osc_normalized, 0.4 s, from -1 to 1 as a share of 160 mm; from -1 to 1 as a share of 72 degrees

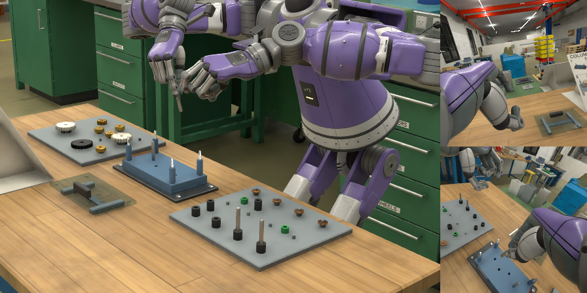R 486 17 215, -5 24 -97, 91 42 6, 0, tips 16 37 125, 17 54 126, 7 45 63, -10 43 55. L 567 184 251, 43 -45 -78, -90 -12 -42, 19, tips 17 -23 107, 17 -70 108, 7 -44 74, -10 -40 66. Base. Camera 1408 1311 662, -59 -73 -34, -78 63 1

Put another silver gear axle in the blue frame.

[0.000, 0.000, 0.000, 0.000, 0.000, 0.000, 1.00, 0.000, 0.000, 0.000, 0.000, 0.000, 0.000, 0.000, 0.000, 0.000, 0.000, 0.000, 0.000, -0.239, 0.255, -0.271, 0.243, 0.143, -0.098, 0.61, 0.000, 0.000, 0.000, 0.000, 0.000, 0.000, 0.000, 0.000, 0.000, 0.000, 0.000, 0.000, 0.000, 0.000, 0.000]
